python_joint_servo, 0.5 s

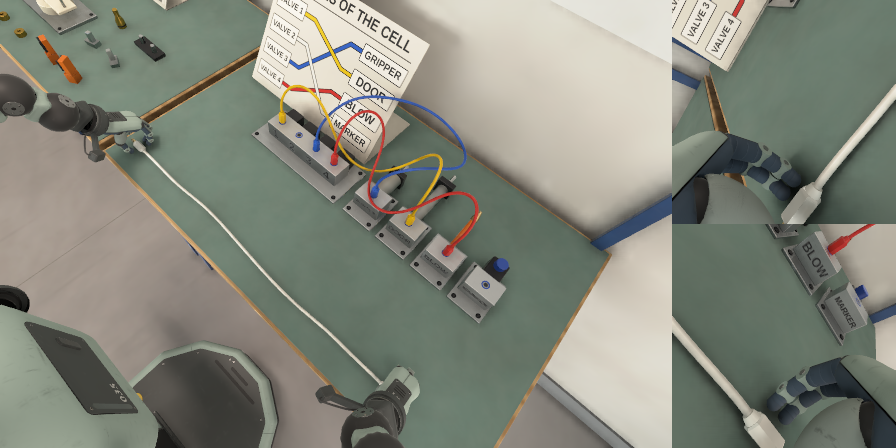R joints 91 80 90 134 71 32 -43, 415 -327 14, -1 -11 -99, 100 -2 0, 30, tips 13 18 104, 20 61 105, 5 61 105, -8 34 55. L joints 48 99 125 115 48 13 -77, 414 466 14, -2 10 -99, -100 0 2, 30, tips 13 -18 105, 20 -61 105, 6 -61 106, -8 -34 55. Torso joints 674. Base. Camera 292 -237 738, 37 26 -89, 68 -73 7
right.servo_j([1.588, 1.404, 1.570, 2.341, 1.246, 0.556, -0.748])
right.gripper.move(0.030)
right.move_thumb(0.013, 0.018, 0.104)
right.move_index(0.020, 0.061, 0.105)
right.move_middle(0.005, 0.061, 0.105)
right.move_ring(-0.008, 0.034, 0.055)
left.servo_j([0.832, 1.735, 2.188, 2.009, 0.842, 0.219, -1.347])
left.gripper.move(0.030)
left.move_thumb(0.013, -0.018, 0.105)
left.move_index(0.020, -0.061, 0.105)
left.move_middle(0.006, -0.061, 0.106)
left.move_ring(-0.008, -0.034, 0.055)
torso.move(0.674)
base.move(0.000, 0.000, 0.000)

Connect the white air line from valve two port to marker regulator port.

right.servo_j([1.579, 1.402, 1.562, 2.334, 1.228, 0.567, -0.759])
right.gripper.move(0.031)
right.move_thumb(0.013, 0.017, 0.105)
left.servo_j([0.830, 1.732, 2.183, 2.005, 0.836, 0.221, -1.351])
